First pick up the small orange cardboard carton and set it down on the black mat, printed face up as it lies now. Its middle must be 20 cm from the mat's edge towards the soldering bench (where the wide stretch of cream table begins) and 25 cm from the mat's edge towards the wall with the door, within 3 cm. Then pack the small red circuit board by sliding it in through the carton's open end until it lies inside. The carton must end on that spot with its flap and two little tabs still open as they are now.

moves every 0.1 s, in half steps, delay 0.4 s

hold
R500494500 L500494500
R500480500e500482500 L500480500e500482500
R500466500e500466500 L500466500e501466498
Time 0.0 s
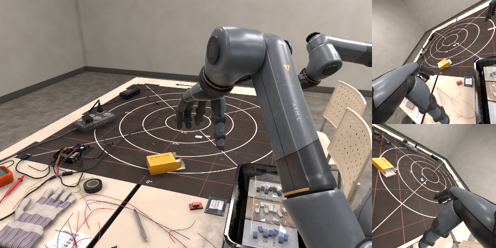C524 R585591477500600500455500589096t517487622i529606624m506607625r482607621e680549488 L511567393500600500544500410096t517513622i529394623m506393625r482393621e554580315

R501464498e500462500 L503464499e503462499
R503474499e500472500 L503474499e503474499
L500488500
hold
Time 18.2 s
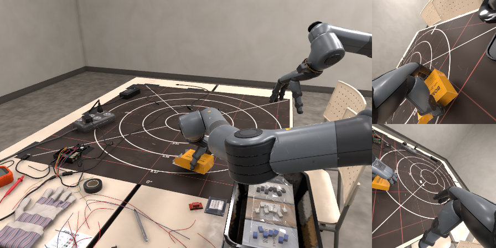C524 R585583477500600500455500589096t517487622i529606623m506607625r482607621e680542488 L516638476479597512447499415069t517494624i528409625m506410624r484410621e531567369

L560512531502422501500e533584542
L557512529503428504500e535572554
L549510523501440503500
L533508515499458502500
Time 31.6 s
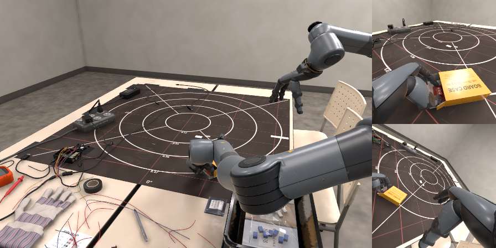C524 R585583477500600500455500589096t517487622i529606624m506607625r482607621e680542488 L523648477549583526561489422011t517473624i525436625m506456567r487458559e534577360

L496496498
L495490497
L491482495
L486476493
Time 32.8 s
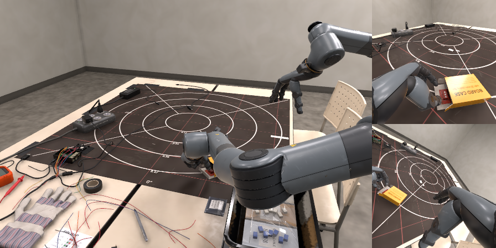C524 R585583477500600500455500589096t517487622i529606624m506607625r482607621e680542488 L518640474549583526561489422013t516474623i525433625m506456575r487459567e533572358

L506494480493506492500t500511500i501489500
L509490469489510486500t500515500i501485500
L513490462485514481500t500517500i501483500
L516490461485516481500t500518500i501483500
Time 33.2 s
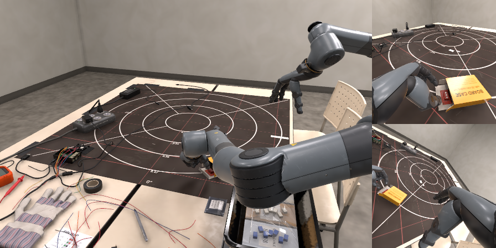C524 R585583477500600500455500589096t517487622i529606623m506607625r482607621e680542488 L518640474550583526561488422013t516475623i525433625m506456575r487459567e533572358

L516492465487514482500t501517500i502483500
L515504476489510486500t501515499i502484499
L515514492495506493500t500512498i501489498
L515522501
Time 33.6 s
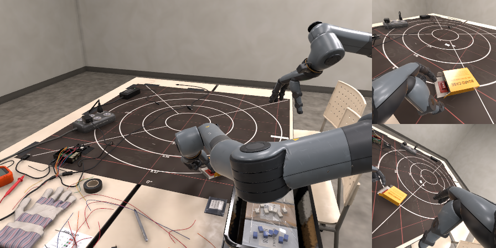C524 R585583477500600500455500589096t517487622i529606624m506607625r482607621e680541488 L520638466560579515553475419040t516492624i527414625m506456575r487459567e532568357

L513526505498502499500t500503499
L509522505
L504514502
L502510501
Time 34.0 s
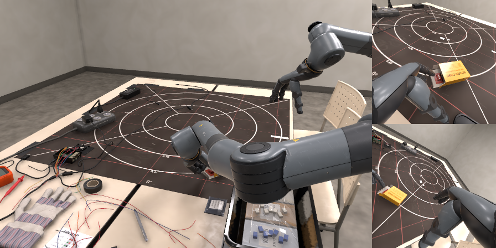C524 R585583477500600500455500589096t517487622i529606624m506607625r482607621e680542488 L524640462567574506545466417070t517512622i529395624m506456575r487459567e532569357

L502506501
L505502503499500497500
L508500506496502494500
L507498508493502487500
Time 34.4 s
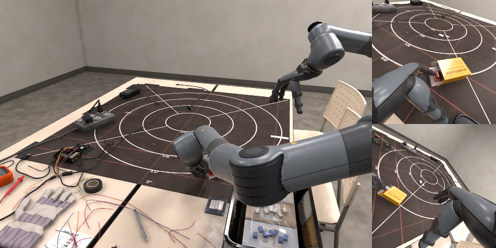C524 R585583477500600500455500589096t517487622i529606624m506607625r482607621e680541488 L525644463567574505544465417071t517513622i529394623m506456575r487459567e532571358

L508496511489502481500
L507494513488502476500
L505492512483502471500
L503492511480500469500
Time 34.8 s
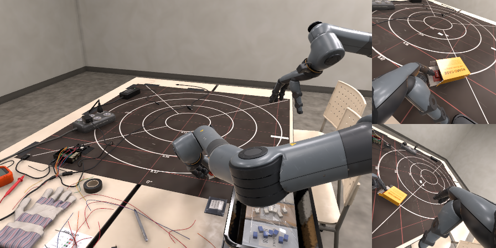C524 R585583477500600500455500589096t517487622i529606624m506607625r482607621e680541488 L527644464570572503542462418071t517513622i529394623m506456575r487459567e533572360

L504492513478500468500
L506494514478498473500
L509494514479494476500
L511494513480492478500
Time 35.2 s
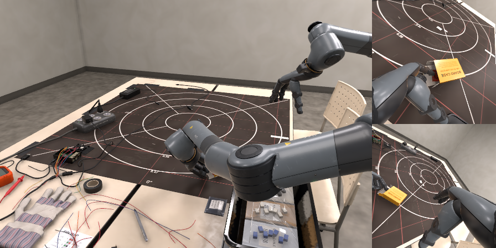C524 R585583477500600500455500589096t517487622i529606624m506607625r482607621e680541488 L528642466584554494531444424071t517513622i529394623m506456575r487459567e533577371

L513496514483492485500
L512498511488494492500
L509500505
L505500503
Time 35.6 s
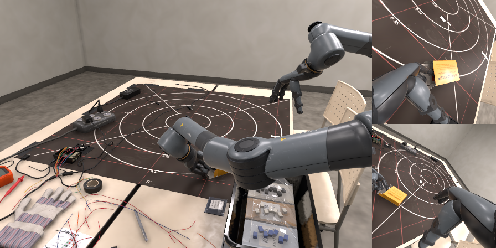C524 R585583477500600500455500589096t517487622i529606624m506607625r482607621e680541488 L530640469592538490522429434071t517513622i529395624m506456575r487459567e535579381

hold
hold
hold
L494498495
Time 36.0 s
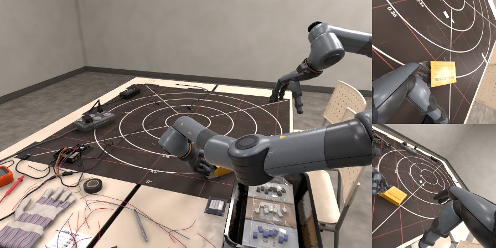C524 R585583477500600500455500589096t517487622i529606624m506607625r482607621e680541488 L532639471594532491520423439071t517513622i529395624m506456575r487459567e536579385

L485492490i500499499
L472484484502500501500i500499500
L462478478504502502500
L451470473508504506500e490476493
L444460469513506514500
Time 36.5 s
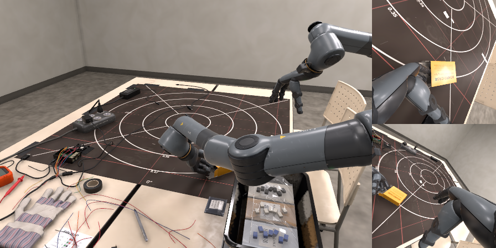C524 R585583477500600500455500589096t517487622i529606624m506607625r482607621e680542488 L531639470594532491520423439071t517513622i529395624m506456575r487459567e536579384

L438450459519508523500i500501500
L436446454525508531500
L437442452529506540500
L443442453530502542500
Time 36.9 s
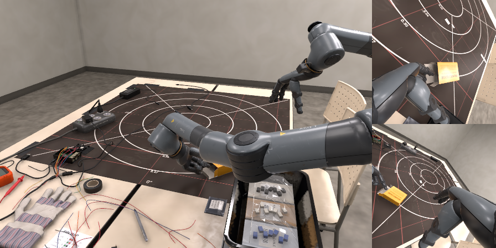C524 R585583477500600500455500589096t517487622i529606624m506607625r482607621e680541488 L522633465593536491522427436071t517513622i529394623m506456575r487459567e535576383

L458454463523500534500
L472468476517500524500
L485484490
hold
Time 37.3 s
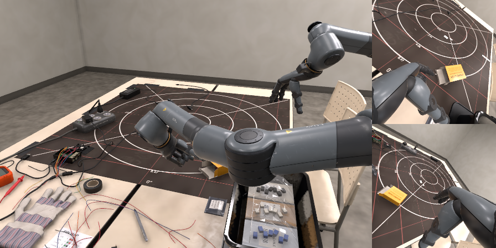C524 R585583477500600500455500589096t517487622i529606623m506607625r482607621e680541488 L508623455580560496535448422071t517513622i529395623m506456575r487459567e531568369

L500502500500500500500
hold
hold
hold
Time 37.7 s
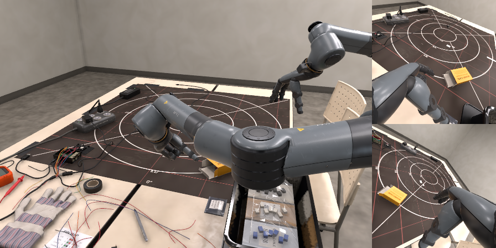C524 R585583477500600500455500589096t517487622i529606623m506607625r482607621e680541488 L502617451571571503541462417071t517513622i529395623m506456575r487459567e531561358

L500500500
hold
hold
hold
hold
